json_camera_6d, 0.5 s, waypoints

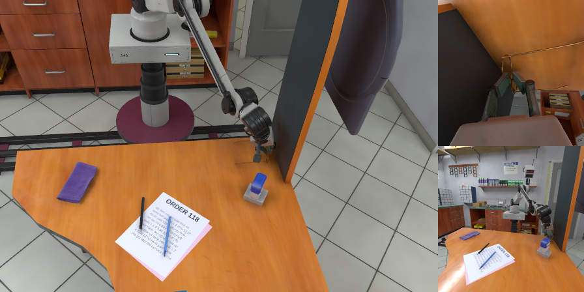R 185 18 1465, 24 40 88, -97 7 24, 7. Base. Camera 1862, 7 -68 -73
{"arm": {"position": [0.185, 0.018, 1.465], "rotation": [-0.032, 0.914, -0.404, -0.969, 0.070, 0.236], "gripper": 0.007}, "base": [0.000, 0.000, 0.000]}

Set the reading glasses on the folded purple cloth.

{"arm": {"position": [0.183, 0.007, 1.453], "rotation": [-0.032, 0.914, -0.404, -0.969, 0.070, 0.236], "gripper": 0.000}, "base": [0.000, 0.000, 0.000]}
